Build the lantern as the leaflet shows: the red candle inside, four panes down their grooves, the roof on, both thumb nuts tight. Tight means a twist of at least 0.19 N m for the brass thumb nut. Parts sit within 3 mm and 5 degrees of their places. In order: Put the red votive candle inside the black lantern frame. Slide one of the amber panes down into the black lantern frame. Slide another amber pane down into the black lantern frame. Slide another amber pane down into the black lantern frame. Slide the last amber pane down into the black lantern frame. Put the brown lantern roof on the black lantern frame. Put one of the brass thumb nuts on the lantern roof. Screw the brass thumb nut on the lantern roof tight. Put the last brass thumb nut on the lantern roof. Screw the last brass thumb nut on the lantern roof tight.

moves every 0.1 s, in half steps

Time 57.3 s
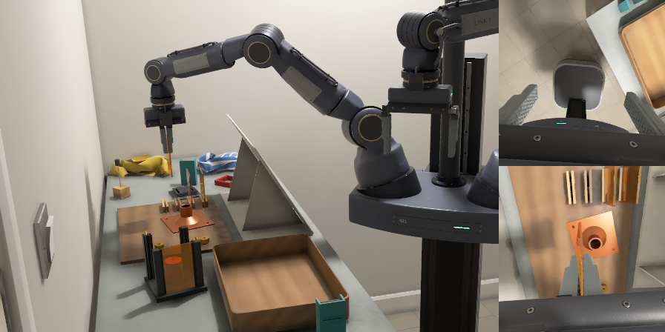C517 R436623680501600501597499525003e508548655 L578591543500600500409500541110e648527577

R504496373500494500500
R504496373500494500500
R503498371499494501500
R504498376499494501500e505498451
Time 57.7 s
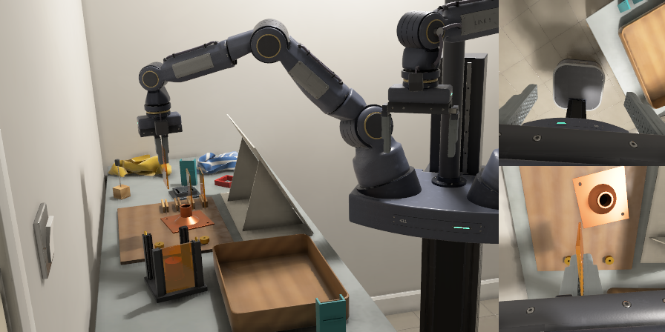C517 R436623654500600501596500529003e512545646 L578591543500600500409500541110e648527577

R504498373499494499500
R504498373500494500500
R504498376500494500500
R504498373499494501500
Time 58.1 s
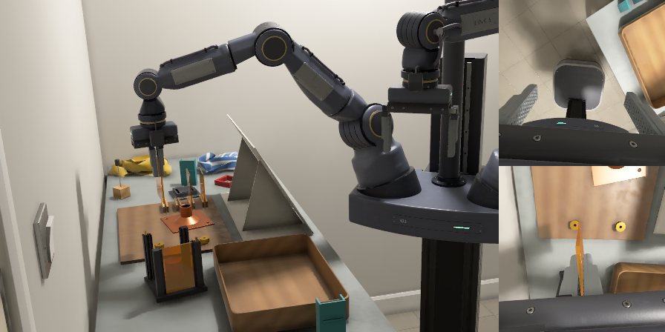C517 R437623627500600501594499533003e512546636 L578591543500600500409500541110e648527577

R504498376499496501500
R503498371499496501500
R503498374500496500500
R505498374499494499500
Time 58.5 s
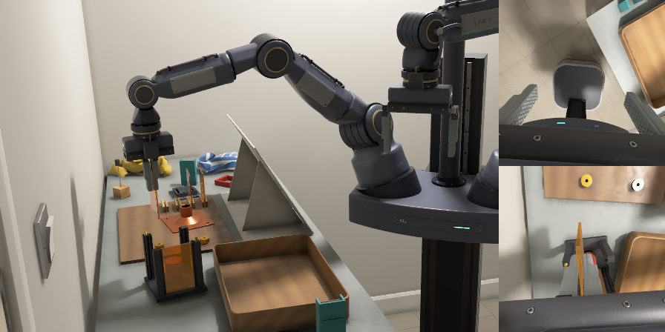C517 R437624600500600501593500536003e510552624 L578591543500600500409500541110e648527577

R504500384
R504504395499496501500
R503514426
R503520458
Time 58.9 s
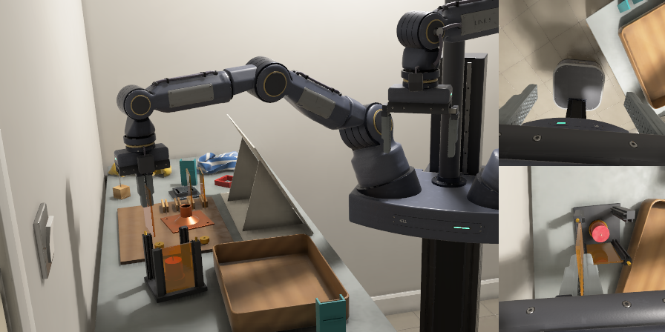C517 R437625579500600501592500539003e507564614 L578591543500600500409500541110e648527577

R503514483
hold
hold
hold
hold
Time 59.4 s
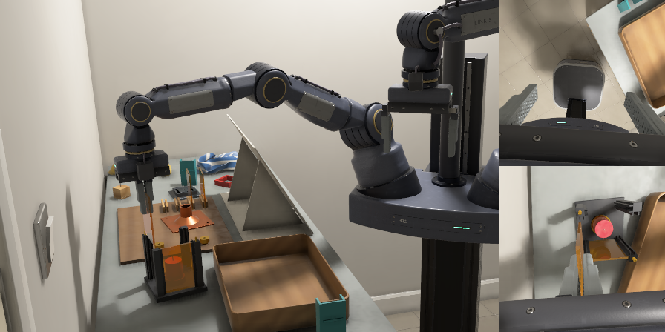C517 R437627577500600500592500539003e507566613 L578591543500600500409500541110e648527578

R506500509
R507500513501500501500
R506498511
hold
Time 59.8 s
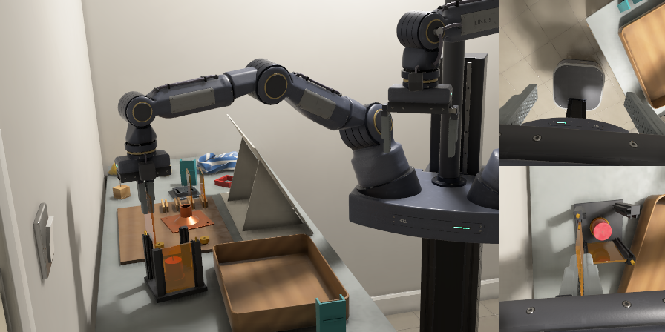C517 R438628578500600500592500539003e508564613 L578591543500600500409500541110e648527577

hold
hold
R503500500
R503502500501500499500
R503506500
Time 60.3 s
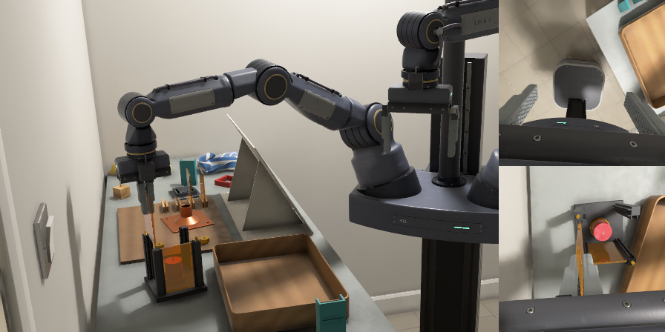C517 R437628578500600501592500539003e507565613 L578591543500600500409500541110e648527577

R504512501
R504516501
R504522501
R504532501
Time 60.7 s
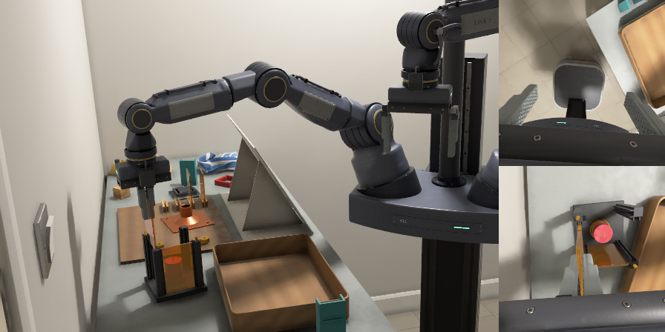C517 R437632578500600501592499539003e507566613 L578591543500600500409500541110e648527577

R504546501
R504558501
R503564503e496522487
R503566503e496526487
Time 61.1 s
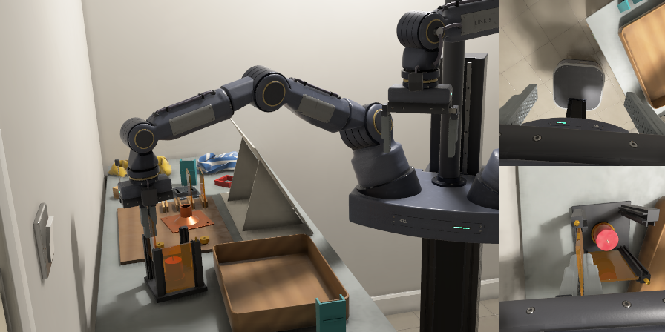C517 R437644578500600501592499539003e506568612 L578591543500600500409500541110e648527577

R504564501
R504552501
R504540501
R504526501
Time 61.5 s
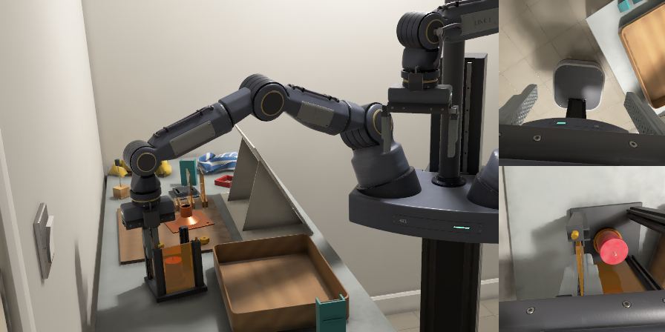C517 R437656578500600501592499539003e505573610 L578591543500600500409500541110e648527577

R504518501
hold
hold
hold
R504502501500500500515
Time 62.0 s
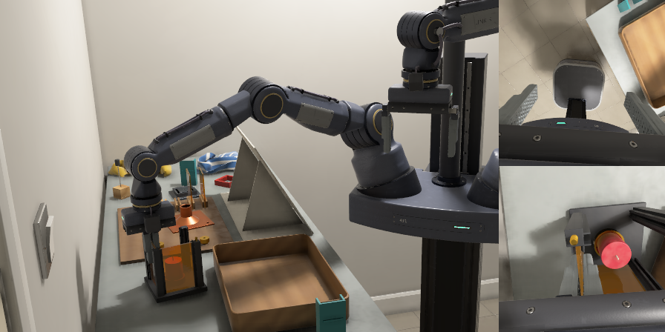C517 R437658578500600501592499539003e505574610 L578591543500600500409500541110e648527577

R504502501500500500514
hold
hold
hold
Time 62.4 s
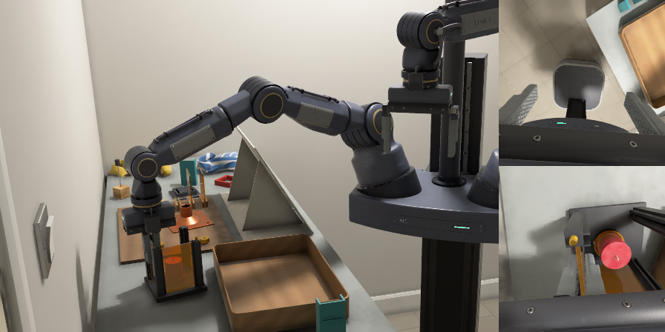C517 R438658578500600501592499539015e504574610 L578591543500600500409500541110e648527577

R503498503
hold
hold
hold
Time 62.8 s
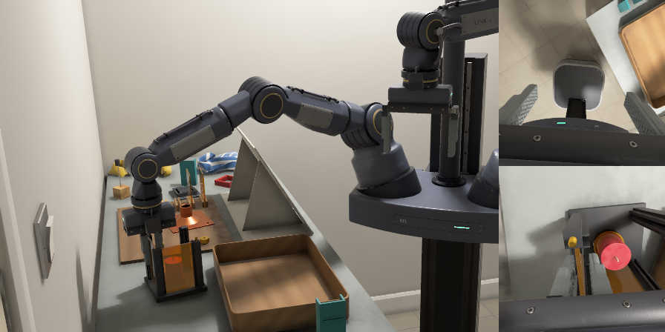C517 R438658578500600501592499539017e504574610 L578591543500600500409500541110e648527577

R503470500
R503442500
R503418500
R503418506500502500507
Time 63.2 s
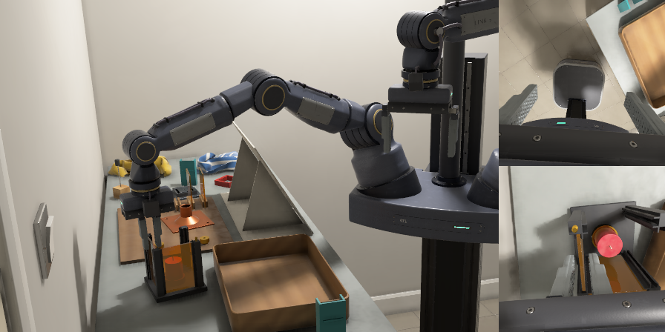C517 R438647578500600501592500539017e506570611 L578591543500600500409500541110e648527577

R504436524
R507460550
R509482586500502500500
R509492615500504500500
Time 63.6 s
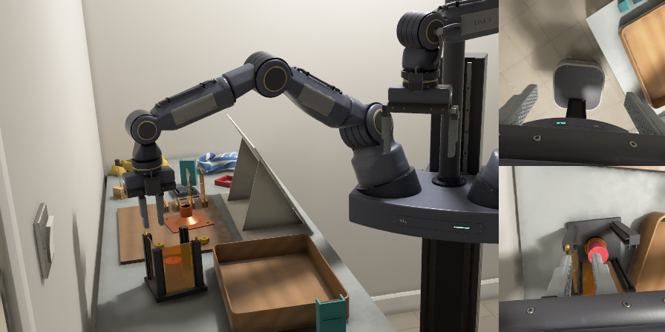C517 R438640591500600501593500537024e508560617 L578591543500600500409500541110e648527577

R512496632500506500500e512446555
R513496636e512454555
R513496636500504500500
R512498634500506500500
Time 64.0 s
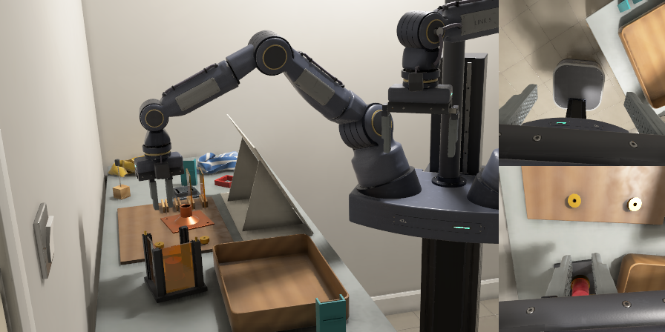C517 R440640619500600500594500534024e511550629 L578591543500600500409500541110e648527577

R512496634500506500500
R513496636501506499500
R513496636503506500500
R513498636501506501500
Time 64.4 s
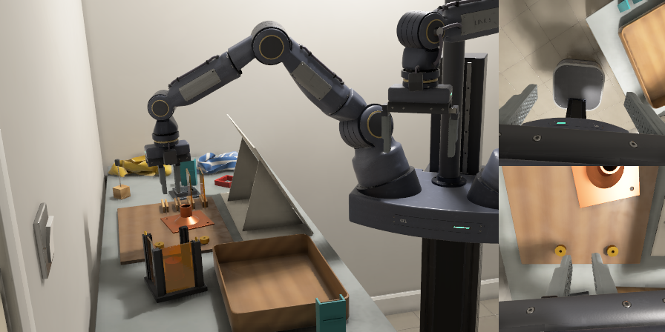C517 R442639647500600501595500530024e512545641 L578591543500600500409500541110e648527577

R513496639500506500500
R513496636500506500500
R510496633500506500500e488510539
R513496639500506500500
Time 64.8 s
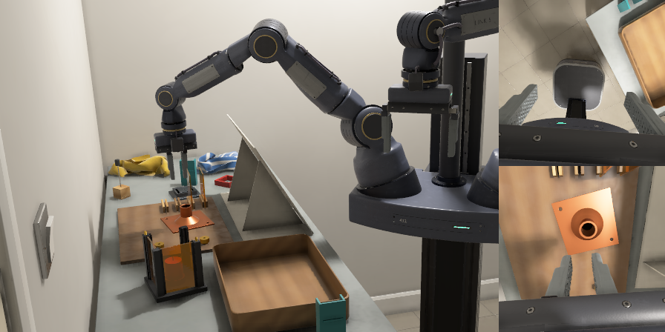C517 R444639675500600500597499526024e511545652 L578591543500600500409500541110e648527577

R513498636500506500500
R513498633
R512498629501504501500
R510498613
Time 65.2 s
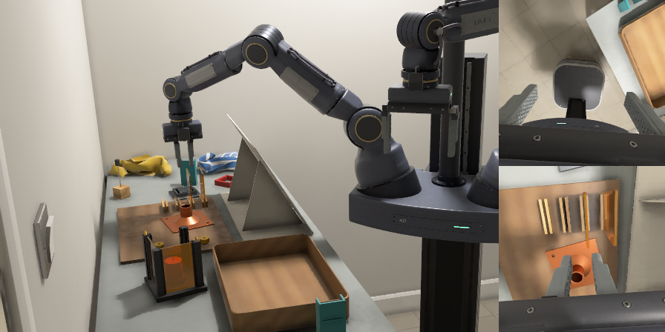C517 R446639702500600501597500522024e508550662 L578591543500600500409500541110e648527577

R508504579
R505510548500502500500
R503508520
hold
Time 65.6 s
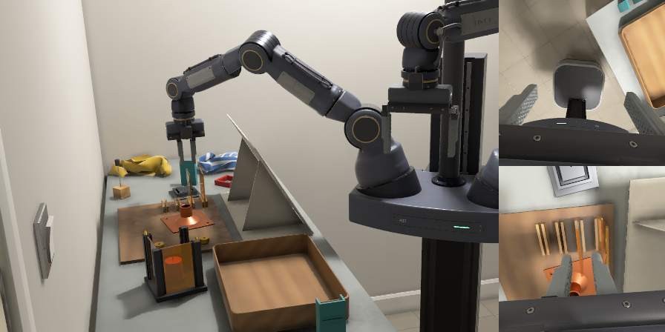C517 R446641711500600500598500521024e505554668 L578591543500600500409500541110e648527577

hold
hold
R501516499
R501536496
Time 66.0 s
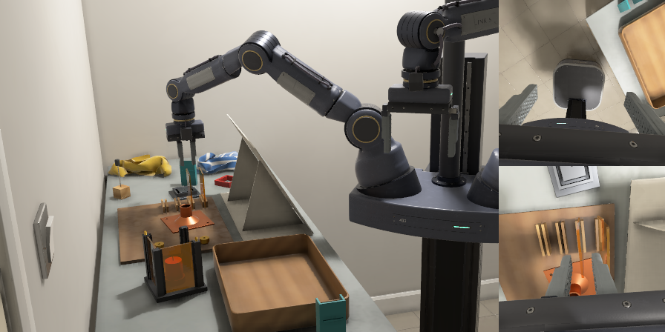C517 R446643710500600501598500521024e505554668 L578591543500600500409500541110e648527577

R503550494
R503548497
R503538500
R504530501
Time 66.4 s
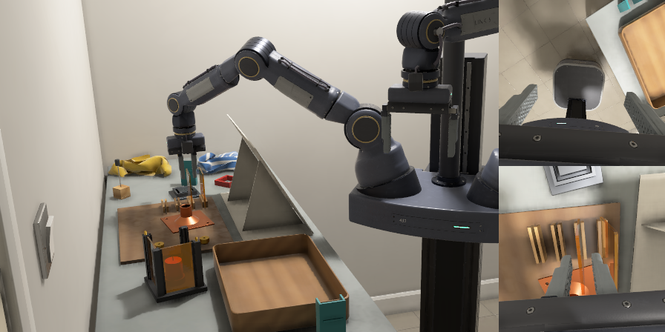C517 R446653710500600500598500522024e502558668 L578591543500600500409500541110e648527577

R503514503
R504504501
hold
R503498500500500500476
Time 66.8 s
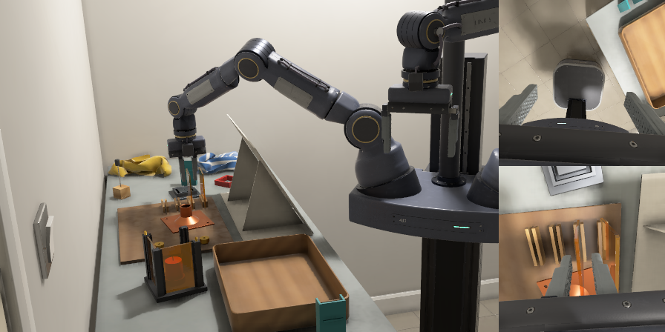C517 R446654710500600500598500521024e502559668 L578591543500600500409500541110e648527577

hold
hold
hold
hold
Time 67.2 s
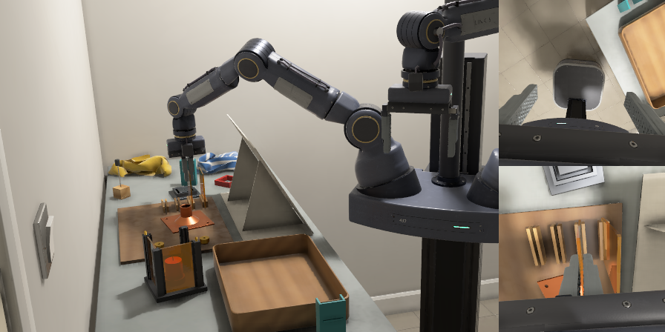C517 R446654710500600500598500522004e502559668 L578591543500600500409500541110e648527577

hold
R504494501
R504474501
R504448501
R503418500e517472489
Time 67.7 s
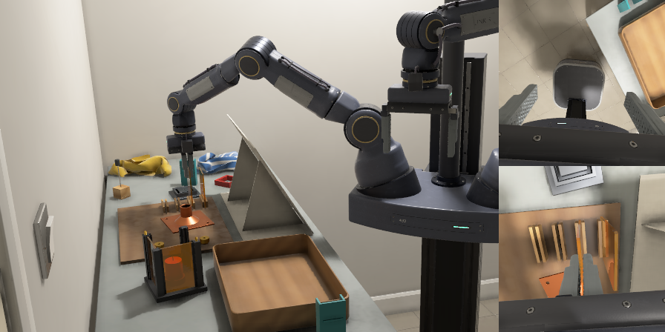C517 R446649710500600500598500522003e503557668 L578591543500600500409500541110e648527577

R503402500e521468487
R501412499
R503438500
R501466501
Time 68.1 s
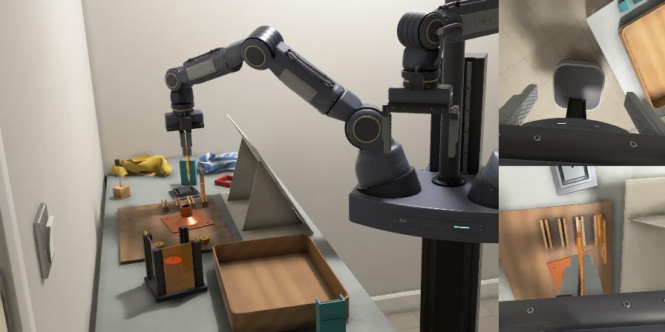C517 R446632710500600501598500522003e507551667 L578591543500600500409500541110e648527577

hold
hold
hold
R503474494500504500500
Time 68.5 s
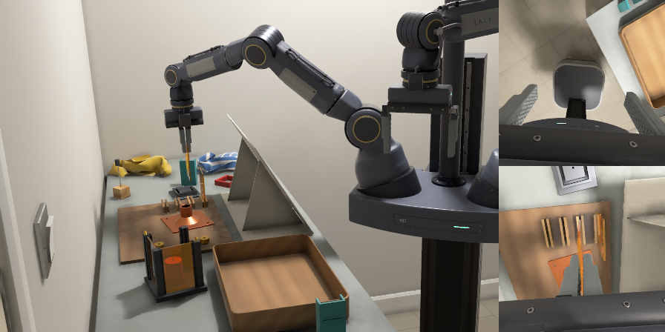C517 R446631710501600501598499521003e508550667 L578591543500600500409500541110e648527577

R502450484500508500500
R500436455501516501500
R502442425500524500500
R500458394499532501500
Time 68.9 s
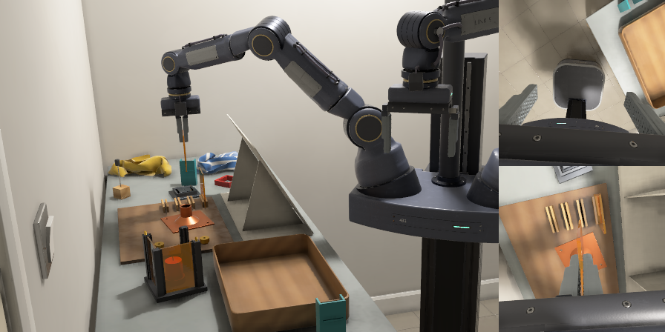C517 R446619698500600501600500508003e512545662 L578591543500600500409500541110e648527577

R500478380500538500500
R500494374500542500500
R500498371500544500500
R500498377500546500500
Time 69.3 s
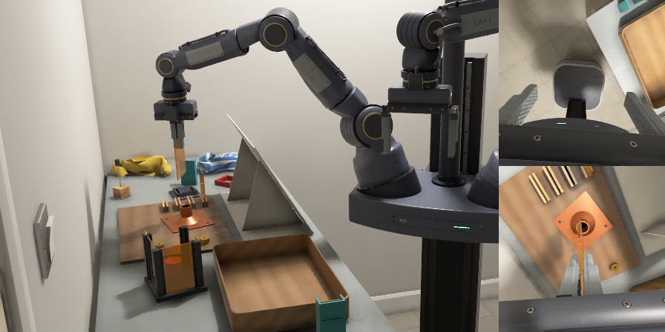C517 R445618672500600501597500478003e518539653 L578591543500600500409500541110e648527577

R500498374499550501500
R500498374499550501500e508498451
R500498374497550500500
R500498371499550499500
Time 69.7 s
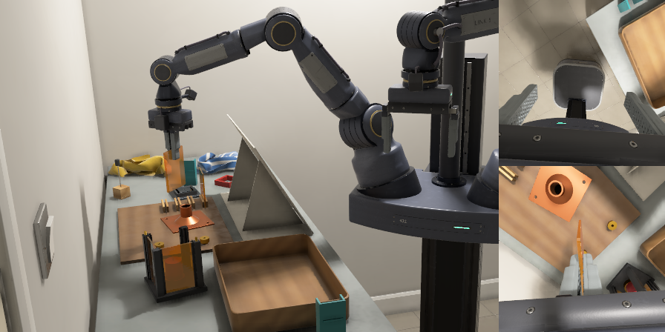C517 R445618646500600501583500445003e520538643 L578591543500600500409500541110e648527577

R501498373500550500500
R500498371500548500500
R500498371499546501500
R498498373499544501500
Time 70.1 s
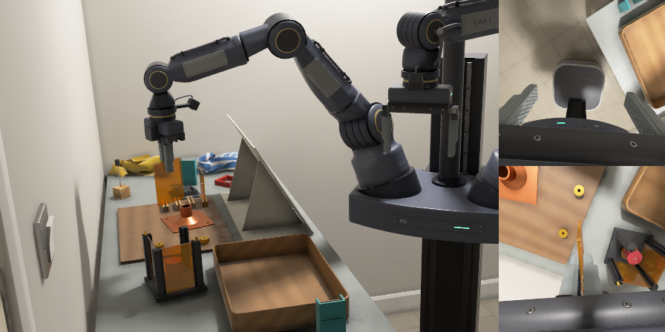C517 R444619619500600501561501420003e519540632 L578591543500600500409500541110e648527577

R500498374499540501500
R501500381500534500500
R500504394500528500500
R501514424499520501500
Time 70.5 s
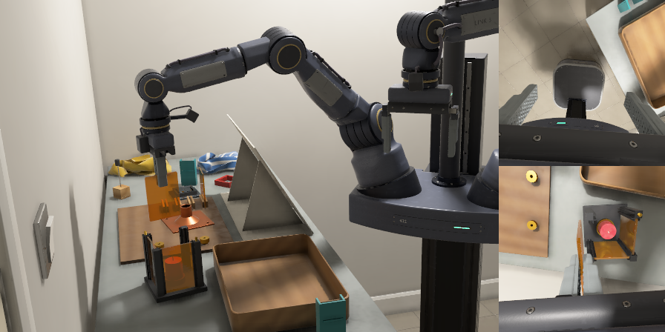C517 R444619595501600501541501409003e518547620 L578591543500600500409500541110e648527577

R502522459499510501500
R502516484499504501500
hold
hold
hold
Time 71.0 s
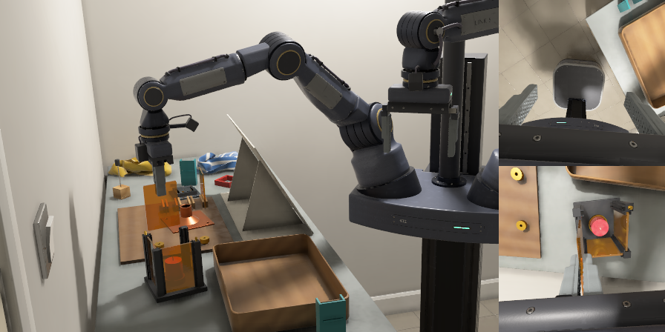C517 R443623592500600501538501407003e517550616 L578591543500600500409500541110e648527578

R506500506499500499500
R506504509499498499500
R504508507e499504493
R503512503
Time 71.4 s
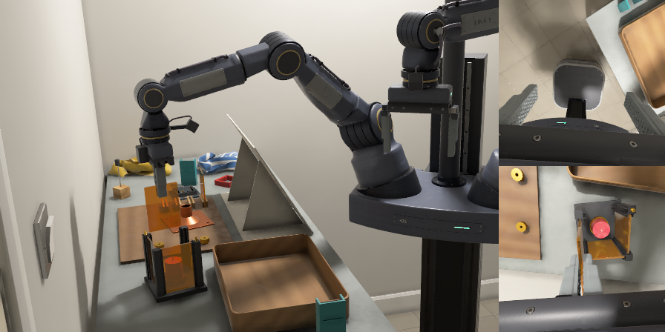C517 R444624593501600500538500408003e517550616 L578591543500600500409500541110e648527577

R503516500
R504522501
R503534503
R501546501
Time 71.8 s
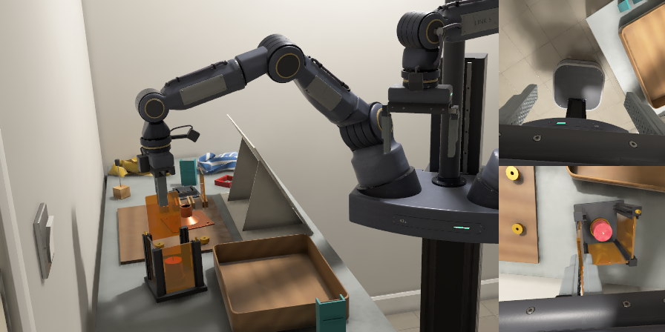C517 R444631593501600500539500408003e516551615 L578591543500600500409500541110e648527577

R503556500
R504566501
R504568501
R503564500
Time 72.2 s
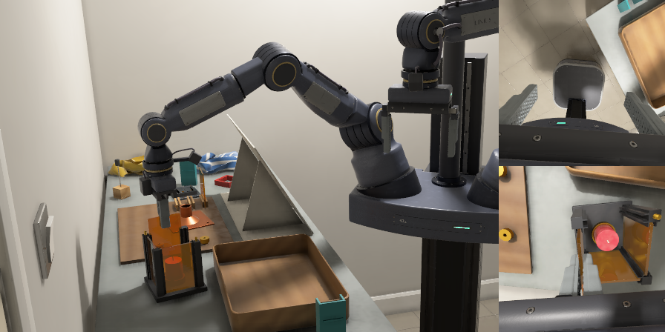C517 R444645593501600500538500408003e514556613 L578591543500600500409500541110e648527577

R503552500
R504540501
R504526501
R503516500
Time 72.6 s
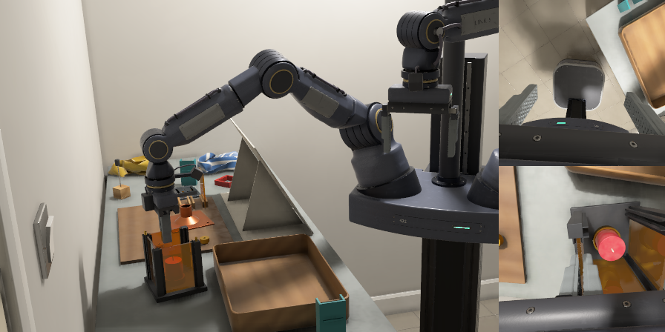C517 R444653593501600500538500408003e512559612 L578591543500600500409500541110e648527577

R501506501
hold
hold
R504502501500500500515
R504502501500500500514
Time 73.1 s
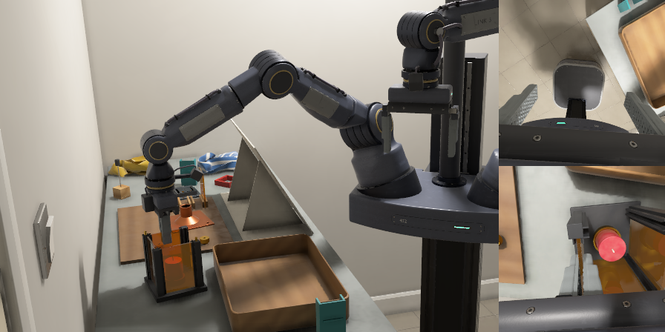C517 R444653593501600500539500408003e511560612 L578591543500600500409500541110e648527577

hold
hold
hold
hold
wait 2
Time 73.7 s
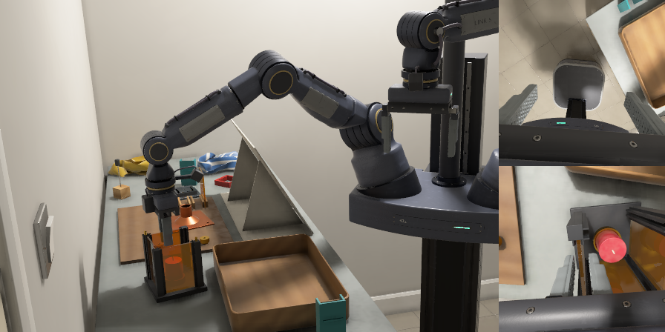C517 R444654593501600500539500408017e511560612 L578591543500600500409500541110e648527577

R501474501
R501450501
R503440506500496500500
R506448517500492500507
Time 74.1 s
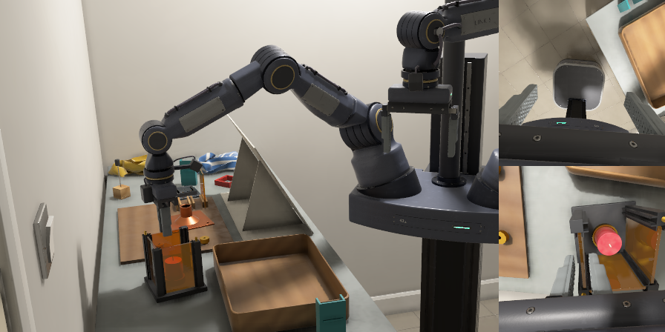C517 R444646593501600500539500408017e513557613 L578591543500600500409500541110e648527577

R507466547500486500500
R511484576500480500500
R512494606500472500500e505466545
R514496620500466500500
